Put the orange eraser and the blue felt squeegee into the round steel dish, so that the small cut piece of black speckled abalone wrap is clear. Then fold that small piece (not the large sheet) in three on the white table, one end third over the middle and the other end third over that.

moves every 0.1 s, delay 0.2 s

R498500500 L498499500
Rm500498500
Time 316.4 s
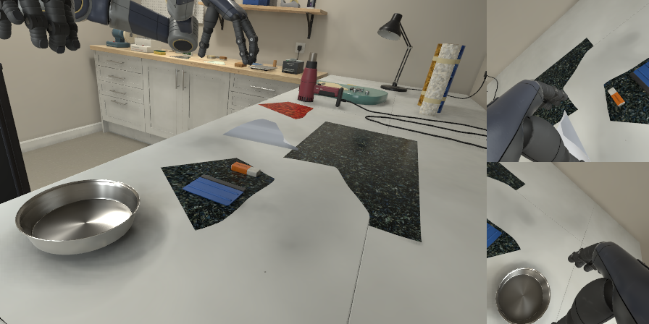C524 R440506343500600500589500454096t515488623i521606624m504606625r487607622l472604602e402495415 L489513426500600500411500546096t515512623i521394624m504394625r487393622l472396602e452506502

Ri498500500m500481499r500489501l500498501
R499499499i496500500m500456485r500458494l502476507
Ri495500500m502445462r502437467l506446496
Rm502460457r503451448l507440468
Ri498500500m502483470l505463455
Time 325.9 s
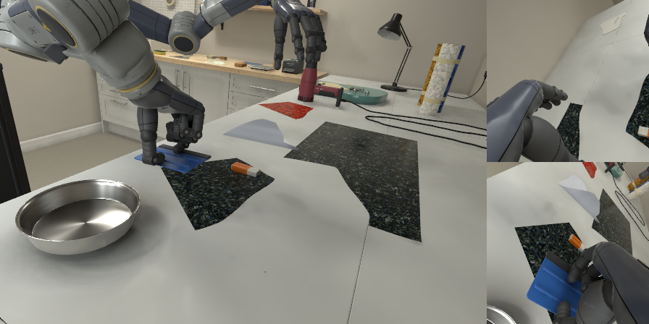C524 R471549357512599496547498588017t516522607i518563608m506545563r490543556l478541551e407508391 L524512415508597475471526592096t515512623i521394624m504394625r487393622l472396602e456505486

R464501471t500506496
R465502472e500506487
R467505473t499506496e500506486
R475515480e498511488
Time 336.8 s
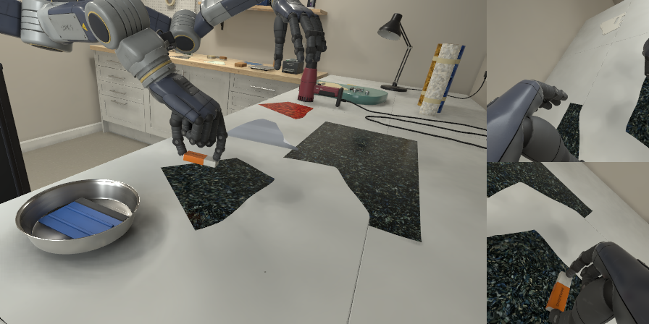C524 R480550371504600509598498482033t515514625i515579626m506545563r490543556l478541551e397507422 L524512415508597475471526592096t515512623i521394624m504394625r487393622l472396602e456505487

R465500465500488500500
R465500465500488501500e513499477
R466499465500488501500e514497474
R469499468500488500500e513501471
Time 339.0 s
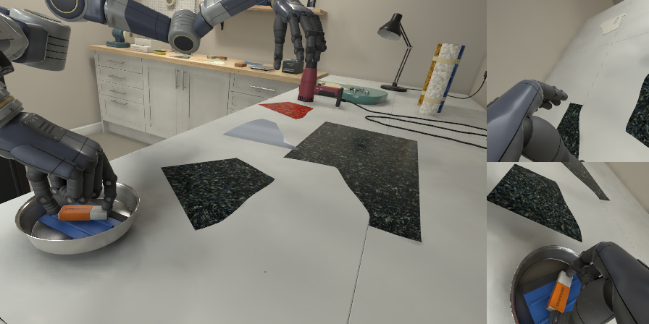C524 R447559340501600509598497522036t515512625i515581625m506545563r490543556l478541551e405512399 L524512415508597475471526592096t515512623i521394624m504394625r487393622l472396602e456505487

Ri500511500m500498507r500498506l500499503
Ri501509500m500499507r500500504l500498506
Rm500500506r500500502
R498498500i500498500r500500502l501499504
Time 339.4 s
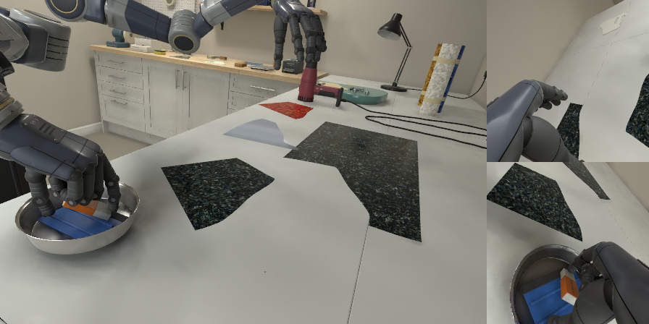C524 R447560339500600509598498522048t515505625i515592625m506543569r490541560l478540554e405513399 L524512415508597475471526592096t515512623i521394624m504394625r487393622l472396602e456505487

R498491500i500496500
R499483500m500500501r500500502
R499474500r500500502l500500501e504486499
R498471499e505482498
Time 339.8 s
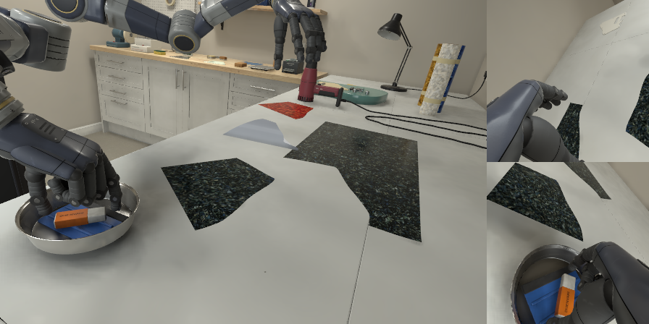C524 R447558340500600509598498522048t515504624i515591625m506544573r490541563l479539559e405511399 L524512415508597475471526592096t515512623i521394624m504394625r487393622l472396602e456505487

R498482499r500500502e503490497
R499494500r500499501
Rr500499501
hold
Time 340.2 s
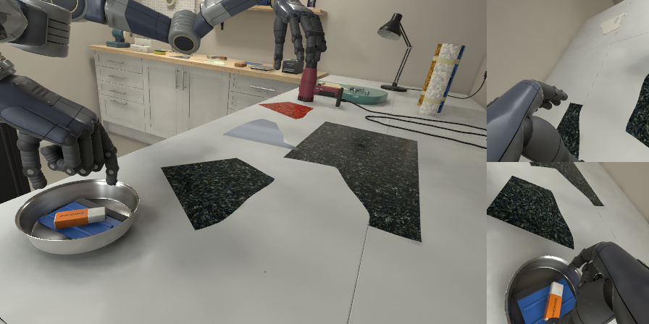C524 R447549340500600509598498522048t515504624i515590625m506543574r490541565l478539560e406507399 L524512415508597475471526592096t515512623i521394624m504394625r487393622l472396602e456505487

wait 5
Rt518510501i501510498m500500508r500500502
Rt546535493i504529491m498513535r499501521l500499507
Rt555560476i507540482m497559550r495531550l496511532
Rt533574459i508534480m498602522r493584542l486548543
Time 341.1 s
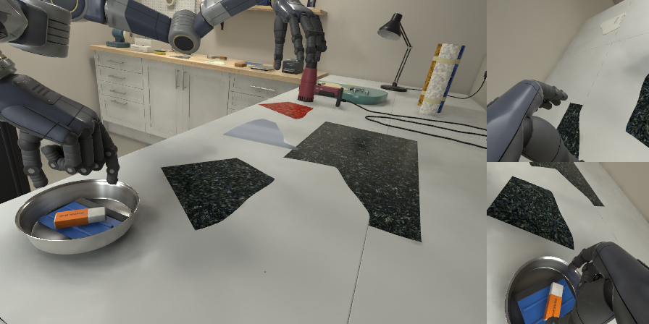C524 R447549340500600509598498522046t527509626i516596624m506543580r490540568l479539560e406507399 L524512415508597475471526592096t515512623i521394624m504394625r487393622l472396602e456505487

Rt495568456i507520485m500589494r493600507l481576521
Rt481542472i504510492r497566485l485566495
Rt490515489i502506495m501510492l492536483
Rt495501501i497491509m500491506r501500500l499512490
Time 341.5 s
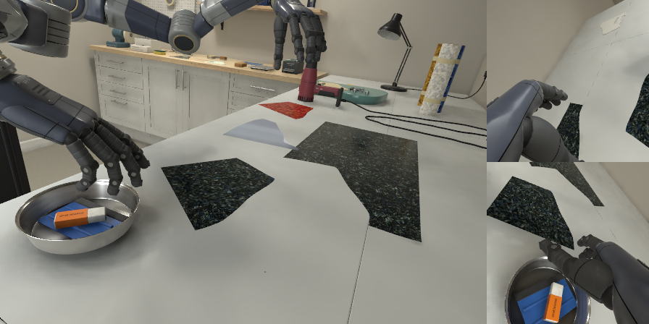C524 R447549340500600509598498522029t563598578i525638602m504646609r482636606l461608597e406507399 L524512415508597475471526592096t515512623i521394624m504394625r487393622l472396602e456505487

Rt496486510i491460525m500454518r501475513l501495504
Rt487472512i492428526m500411498r504425508l508455515
Rt477460507i496425512m502413460r507409470l516425493
Rt470458495i499453500m503449453r506437451l515434466
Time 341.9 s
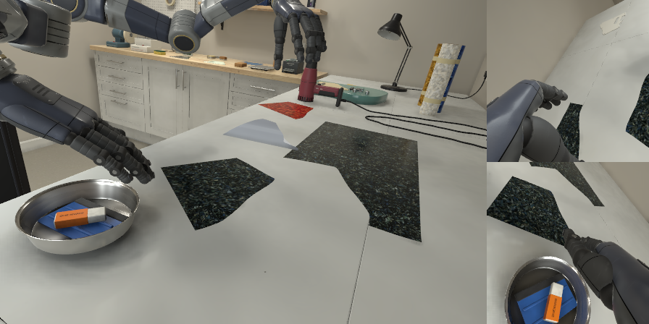C524 R447549340500600509598498522000t553588586i517601626m503594625r484604619l462604599e406507399 L524512415508597475471526592096t515512623i521394624m504394625r487393622l472396602e456505487

Rr503478461l518471458
Rt487484495i500495499m500497492
Rt495494497i500495499m500500495r500499494
R499500502500502500500t497497498r500500495l500500498
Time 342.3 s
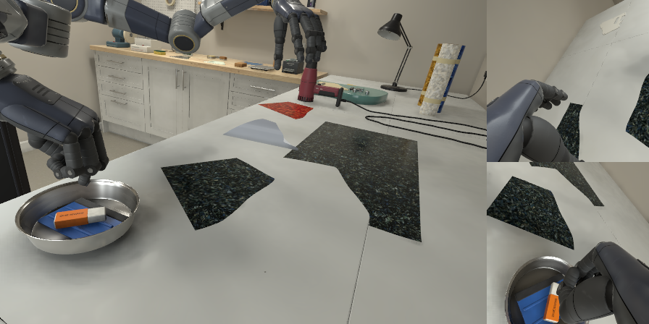C524 R447549340500600509598498522000t525549582i517554626m506544579r490541572l478539564e406507399 L524512415508597475471526592096t515512623i521394624m504394625r487393622l472396602e456505487

R500501510498508498500i501496499l500500499
R500501518495514495500t499499500
R500500521494516494500
R500500521494516494500
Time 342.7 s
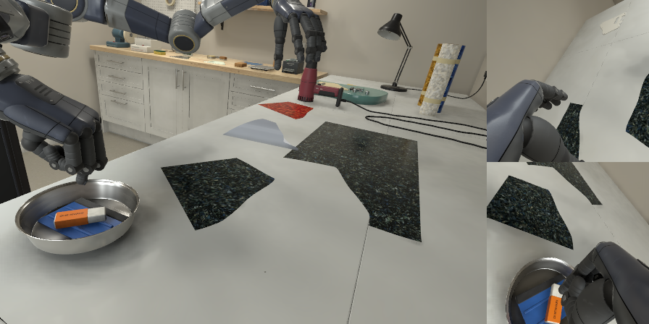C524 R448549342503600506599496514000t521544580i517549625m506544575r490540566l478539560e403508408 L524512415508597475470526592096t515512623i521394624m504394625r487393622l472396602e456505487

R500501520494516495500e472507542
R500502520494517495500e468506540
R500502520494517495500
R500501521494516495500
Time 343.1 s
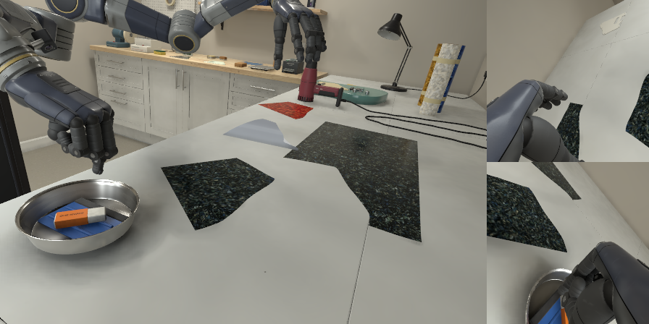C524 R449550352511599495599488489000t521544580i518548625m506544575r490540566l478539560e391512427 L524512415508597475470526592096t515512623i521394624m504394625r487393622l472396602e456505487

R500501521494516494500
R501501521494516494500
R501501520494517495500e466493523
R501501520494517495500e470487520
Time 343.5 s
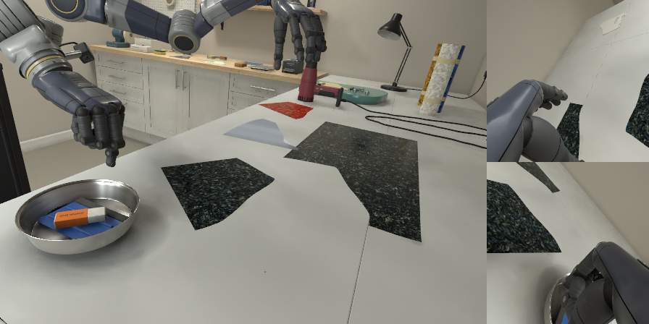C524 R450550360516597483592479467000t521544580i518548625m506544575r490540566l478539560e374515441 L524512415508597475471526592096t515512623i521394624m504394625r487393622l472396602e456505487

R501501520494516495500e475485516
R501501520495515495500e478493511
R502501520495514494500e479515503
R502501519494515494500e480538494
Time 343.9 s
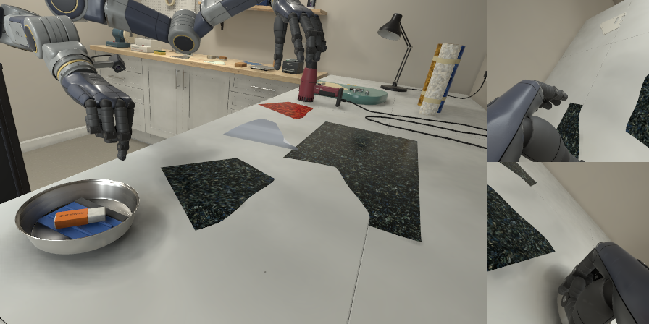C524 R451551369517594470579469448000t521544580i518548625m506544575r490540566l478539560e362510449 L524512415508597475470526592096t515512623i521394624m504394625r487393622l472396602e456504487

R502501519494517495500
R501501519494517494500
R501501519494517494500
R501502520495517494500
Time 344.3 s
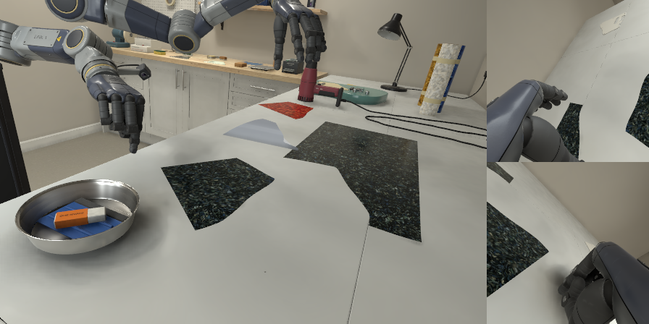C524 R453552378516589458563458435000t521544580i518548625m506544575r490540566l478539560e355526446 L524512415508597475471526592096t515512623i521394624m504394625r487393622l472396602e456505487

R501502517495517494500
R501501514495517494500
R501501511495517495500e523496493
R501502510495516495500e526493493
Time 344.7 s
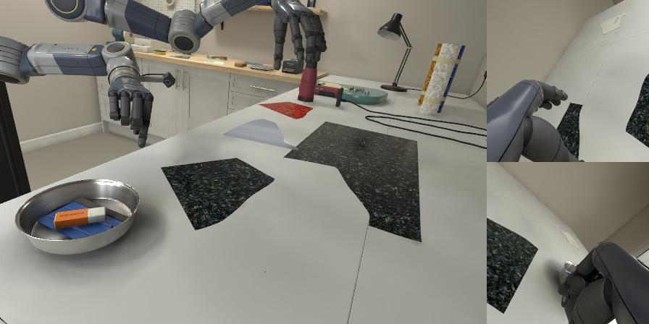C524 R454552386511583446541446426000t521544580i518548625m506544575r490540566l478539560e359531441 L524512415508597475471526592096t515512623i521394624m504394625r487393622l472396602e456505487

R501505514496513495500e525492493
R501509518497510497500e523492493
R501515516498505499500e517496493
R500521509
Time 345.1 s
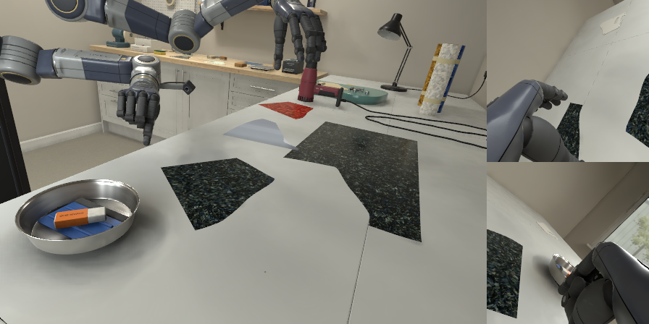C524 R455554393504578437518438424000t521544580i518548625m506544575r490540566l478539560e369528438 L524512415508597475471526592096t515512623i521394624m504394625r487393622l472396602e456505487

R498521503
R498516500501500500500
R499509499
hold
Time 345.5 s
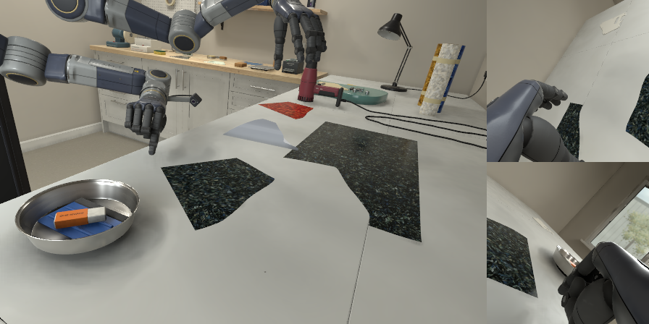C524 R456562395503577437518437424000t521544580i518548625m506544575r490540566l478539560e371529435 L524512415508597475470526592096t515512623i521394624m504394625r487393622l472396602e456505487

R498500500
hold
hold
R498505499
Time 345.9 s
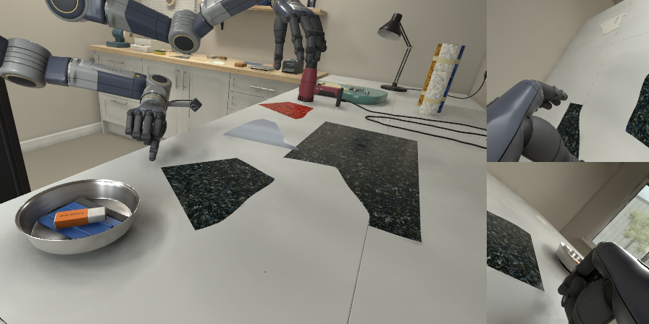C524 R456564395503578437518438424000t521544580i518548625m506544575r490540566l478539560e372529435 L524512415508597475471526592096t515512623i521394624m504394625r487393622l472396602e456505487

R498511500
R498514500
R499514500500500499500
R499515500
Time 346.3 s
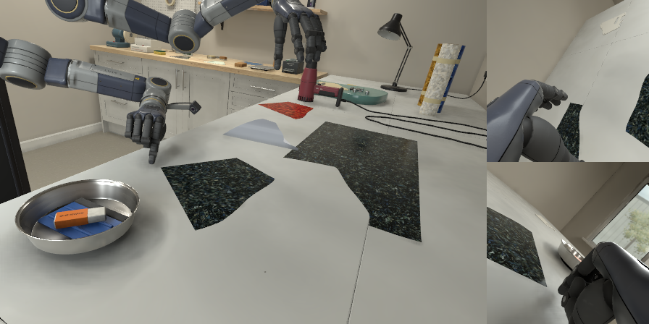C524 R455567395503578437518437424000t521544580i518548625m506544575r490540566l478539560e372531434 L524512415508597475471526592096t515512623i521394624m504394625r487393622l472396602e456505487

R498520498i500497499
R500520496
R503519495i500494498
R504518494i501491498
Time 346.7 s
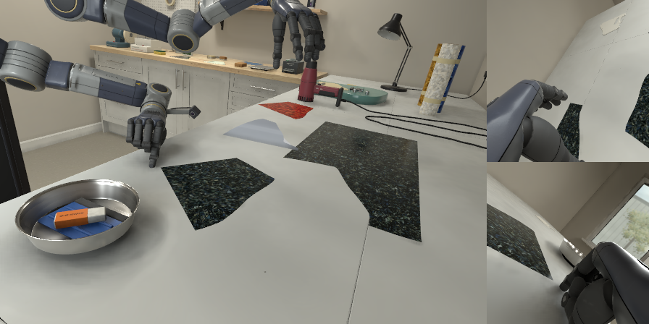C524 R456569397505576435516435426000t521544580i516557627m506544575r490540566l478539560e374531432 L523512416508596475470526592096t515512623i521394624m504394625r487393622l472396602e456504487

R506518494i502489497
R507518494i502487497
R508517494i502485496
R509517495i503484495
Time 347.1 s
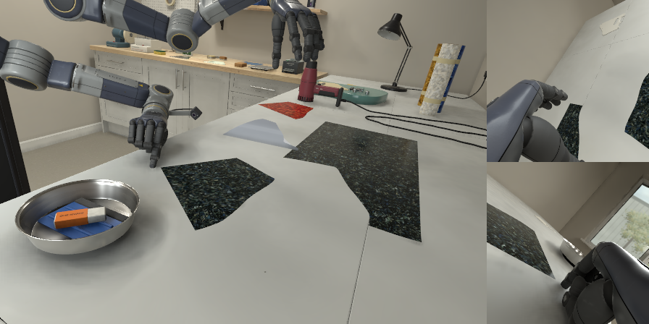C524 R457569397504576435515435425000t521545580i515559627m506544575r490540566l478539560e377530431 L523512415508596475471526592096t515512623i521394624m504394625r487393622l472396602e456504487

R509517495i503483495
R506517496i503481494
R504517496t501498501i504479493
Ri504477493 L502501498
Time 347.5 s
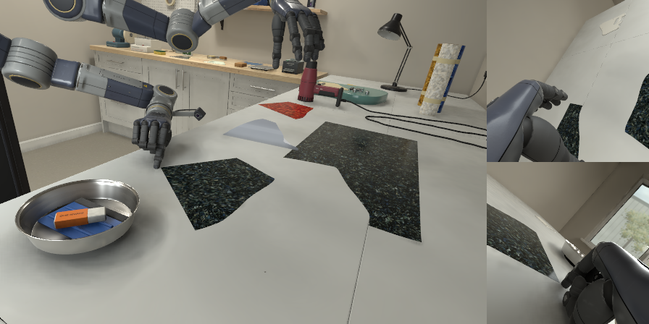C524 R459569397504576435515435425000t521545580i515560628m506544575r490540566l478539560e380529429 L523512415508596475471526592096t515512623i521394624m504394625r487393622l472396602e456504487

Ri504476492
Ri504476492
R504518498t500498501i504475491
R505518498i505475491
R506518499i504474490
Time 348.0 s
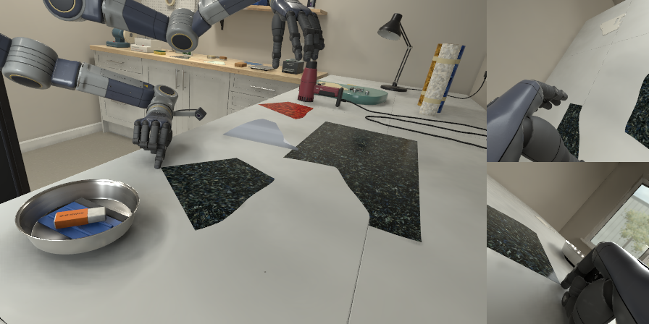C524 R459569396504576435515435425000t521544580i516558627m506544575r490540566l478539560e380528429 L523511415508596475471526592096t515512623i521394624m504394625r487393622l472396602e456504487

R506518500t500498501i505473490
R506518500i505471489
R506518501
Ri506470488
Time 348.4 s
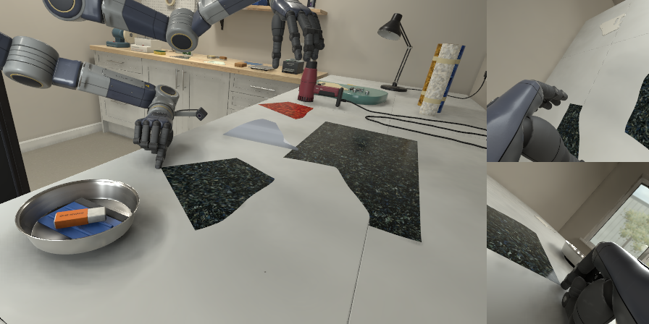C524 R459569396504576435514435425000t521544580i516557627m506544575r490540566l478539560e382528428 L523511415508596475471526592096t515512623i521394624m504394625r487393622l472396602e456504487

R506519501i506470487
hold
Rt501499501
R505519502504497499500i507467485
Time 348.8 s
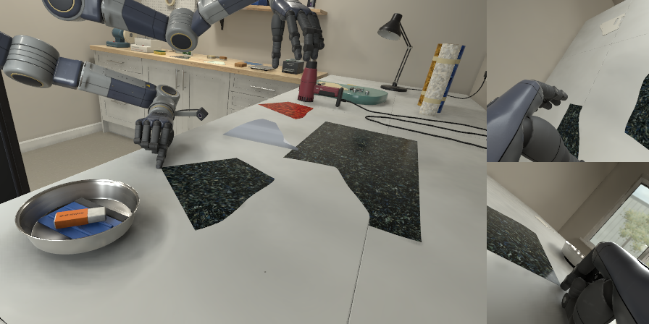C524 R460569396503576435514435425000t521543580i516556627m506544575r490540566l478539560e382527427 L523511415508597475471526592096t515512623i521394624m504394625r487393622l472396602e456504487

R505519502504497496500t501500501i506468485
R505519502504497494500i506469486
R505519502505497493500e493505502
R505519502505497493500e493504503
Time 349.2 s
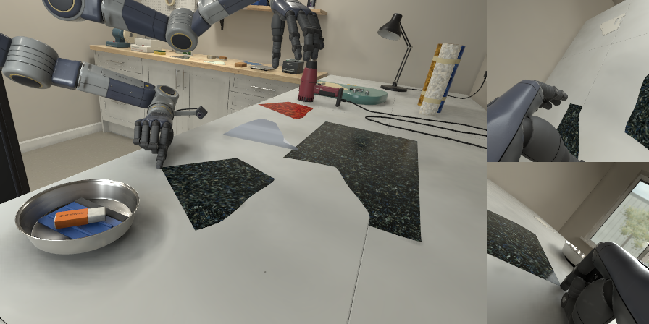C524 R460569396508576435510435425000t522544581i516556627m506544575r490540566l478539560e380529429 L523511415508597475471526592096t515512623i521394624m504394625r487393622l472396602e456504487

R506519502505497493500i506469486
R506519502505497493500t499500500
R506519502505497493500
R507519502505497493500
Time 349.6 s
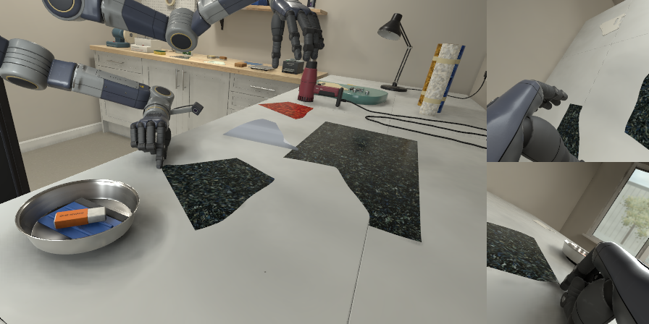C524 R460569396519575437502435424000t522544581i516556627m506544575r490540566l478539560e376531431 L523511415508597475471526592096t515512623i521394624m504394625r487393622l472396602e456504487

R506519501505497493500i506468485
R505519501505497493500
R505520501505498493500
R505520501505498493500t500500499
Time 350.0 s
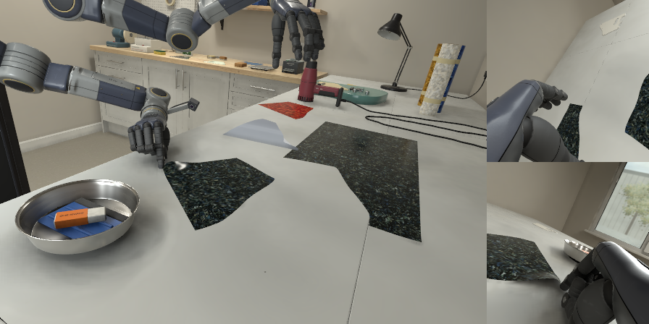C524 R461569397530573438493437423000t521544581i516556627m506544575r490540566l478539560e372533432 L523511415508597475471526592096t515512623i521394624m504394625r487393622l472396602e456504487

R506520501505497494500
R506520501506497494500i506467484
R506520501506498493500
R506521501505498493500i506467484
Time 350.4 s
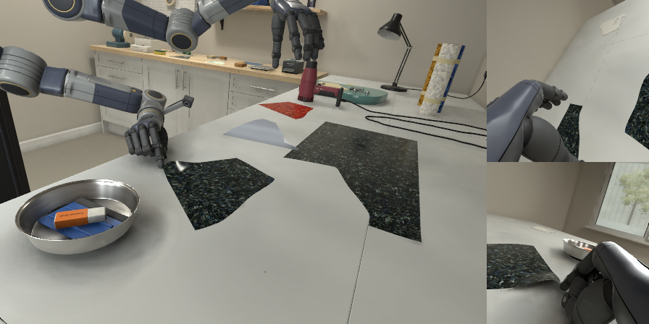C524 R461569397540569439485439422000t521544580i516556627m506544575r490540566l478539560e370535432 L523511415508597475471526592096t515512623i521394624m504394625r487393622l472396602e456504487

R506521501505497493500
R506521500506497494500i506467484
R506521500506497494500
R506521500505497497500
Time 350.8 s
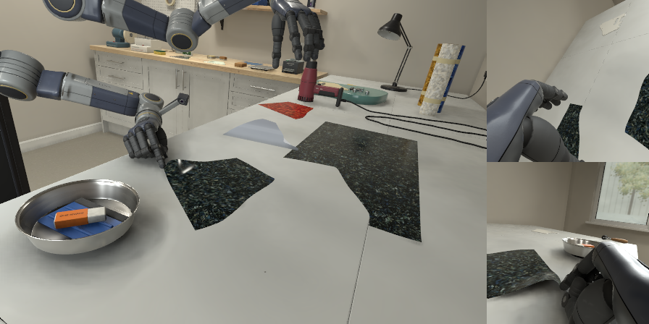C524 R461569397550563441477444421000t521544580i517556627m506544575r490540566l478539560e368537431 L523511415508596475471526592096t515512623i521394624m504394625r487393622l472396602e456504487

hold
R507521501504498502500i507467484
hold
R506521500
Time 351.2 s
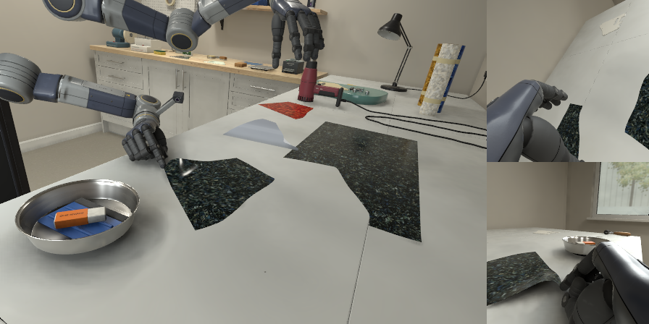C524 R461569397554560442474446420000t521544580i516556627m506544575r490540566l478539559e368538431 L523511415508596475471526592096t515512623i521394624m504394625r487393622l472396602e456504487

hold
hold
R505519500
R505517499
R504515498
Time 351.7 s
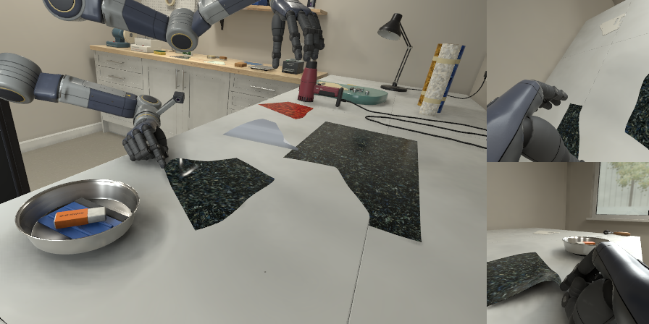C524 R462569397554560441474446420000t521544580i516555627m506544575r490540566l478539559e368538431 L523511415508596475471526592096t515512623i521394624m504394625r487393622l472396602e456504487

R504513498i508467483e498499502
R504511498i508467483
R503509499i508469483
R502508499 L501501500
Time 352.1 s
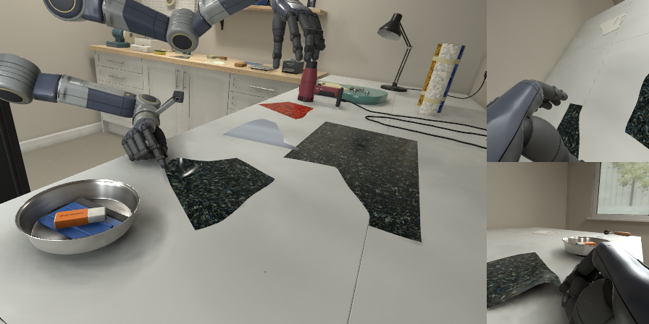C524 R462568396554561442474447420000t521544580i517550625m506544575r490540566l478539560e366538432 L523512415508597475471526592096t515512623i521394624m504394625r487393622l472396602e456504487

R500507500i507474484
R499505500
R499504500t500501500i505481488
R500503501i505483489
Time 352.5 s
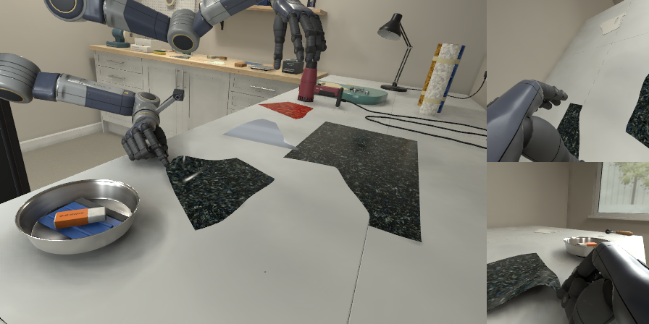C524 R462567395554562443475448419000t521543581i519539621m506544575r490540566l478539560e365538432 L524512415508597475471526592096t515512623i521394624m504394625r487393622l472396602e456504487

R502502502i504485490
R503501502i504486491
R503501501
R504500501i503489492
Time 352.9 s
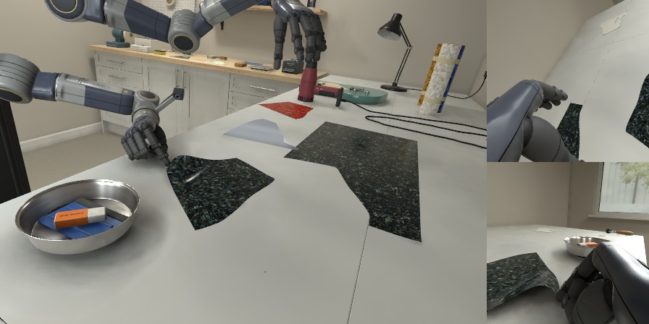C524 R463567394554563444476448418000t521543581i520535619m506544575r490540566l478539560e365538432 L524512415508597475470526592096t515512623i521394624m504394625r487393622l472396602e456504487

R504500500i503491494
R502499500
Ri502494497
Ri501496498
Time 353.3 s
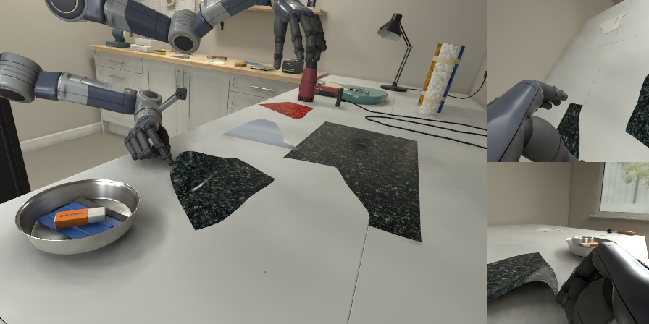C524 R464567394554563444476448418000t521543581i520533617m506544575r490540566l478539560e367538432 L524512415508597475470526592096t515512623i521394624m504394625r487393622l472396602e456504487

Ri501497498
Ri500498499
R499500500i500499500
R500500501i499505503
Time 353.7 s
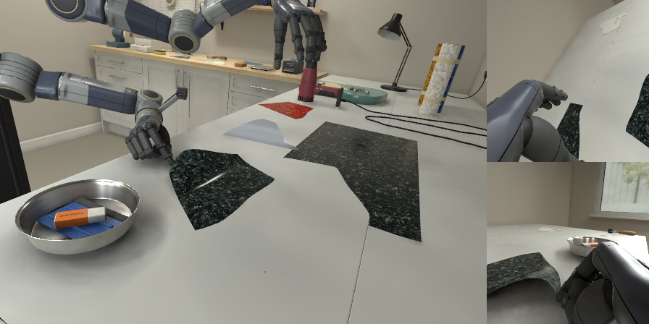C524 R464567394554563445477448418000t521543581i520535618m506544575r490540566l478539560e367538432 L524512415508597475471526592096t515512623i521394624m504394625r487393622l472396602e456504487

R501500503i499506503
R502500504i498507503
R503499504i498507502
R504499504i498503501
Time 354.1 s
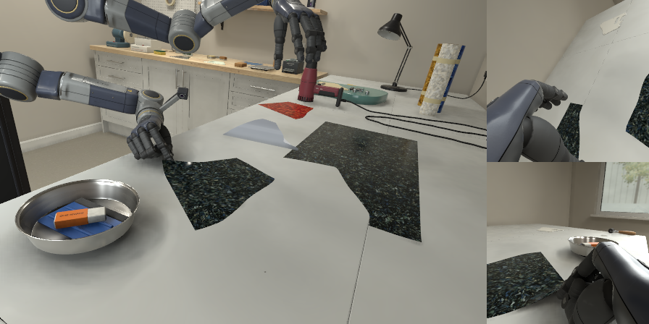C524 R465567396554563445476448418000t521543581i518543623m506544575r490540566l478539560e368537432 L524512415508597475471526592096t515512623i521394624m504394625r487393622l472396602e456504487

R503500504i499503501
R503500504i499503501
R503499504i499503501
R501499503
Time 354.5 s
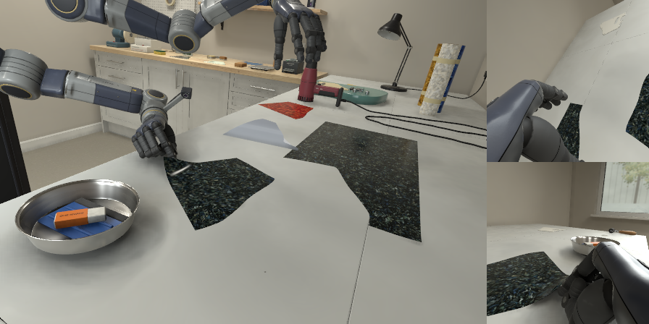C524 R467567398554563445476448418000t521544580i517547624m506544575r490540566l478539560e371535431 L524512415508597475471526592096t515512623i521394624m504394625r487393622l472396602e456504487

Ri499501500
hold
Ri499500500
hold
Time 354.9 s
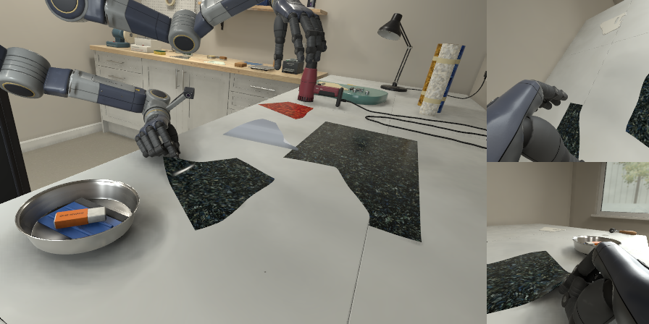C524 R468567399554563445476448418000t521544580i517548625m506544575r490540566l478539560e372534431 L524512415508597475470526592096t515512623i521394624m504394625r487393622l472396602e456505487

hold
R496499497501500500500
R493499494
R492499492501499500500
R492499489501498500500
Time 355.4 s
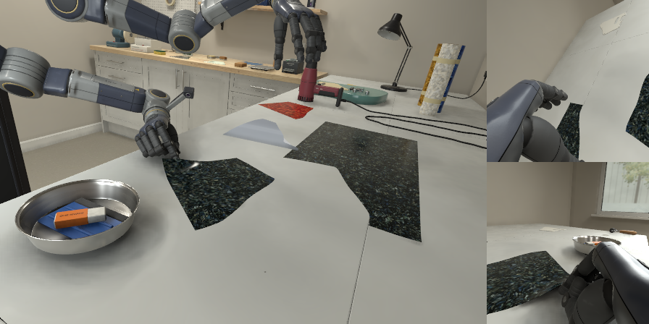C524 R467567398554564445477449417000t521544580i517549625m506544575r490540566l478539560e370535432 L524512415508597475470526592096t515512623i521394624m504394625r487393622l472396602e456505487

R494499487501498500500e489505502
R498499487500497500500i499500500
R500500487500496500500
R501500487500496500500
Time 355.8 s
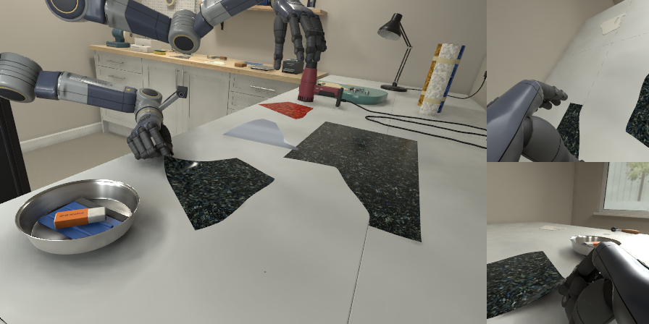C524 R465567394556565448479450416000t521544580i517549625m506544575r490540566l478539560e365538432 L524512415508597475471526592096t515512623i521394624m504394625r487393622l472396602e456504487

R501500487500495500500
R502499487500495500500
R502499489500495499500
R501499491500496499500
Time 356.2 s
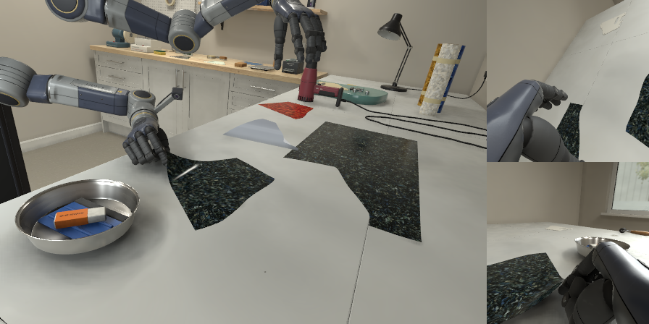C524 R466567388559565452485450415000t521544580i517548625m506544575r490540566l478539560e361542431 L524512415508597475471526592096t515512623i521394624m504394625r487393622l472396602e456505487

R500499494500498500500
Ri499500500
hold
hold
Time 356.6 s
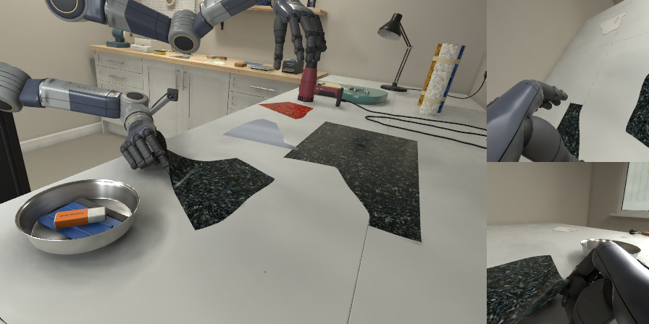C524 R467567385561565454489450414000t521544580i517548625m506544575r490540566l478539560e360543430 L524512415508597475471526592096t515512623i521394624m504394625r487393622l472396602e456505487

R500499495500498500500
R502499491500495500500
R504499488500494500500i499500500e497503498
R504499487500494500500
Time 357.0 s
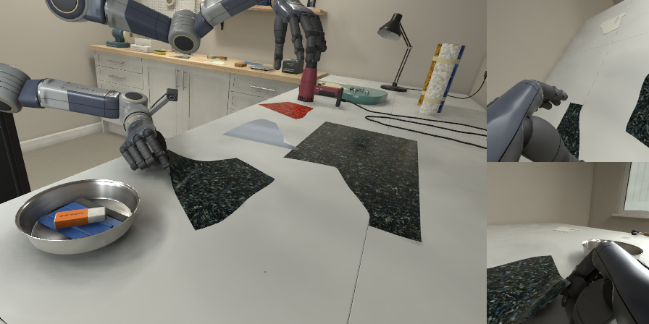C524 R468567384563565457492450414000t521544580i517548625m506544575r490540566l478539560e359545429 L524512415508597475470526592096t515512623i521394624m504394625r487393622l472396602e456505487

R505498488500494499500
R505498488500494499500
R505497488500495500500i499500500
R505496489500496500500
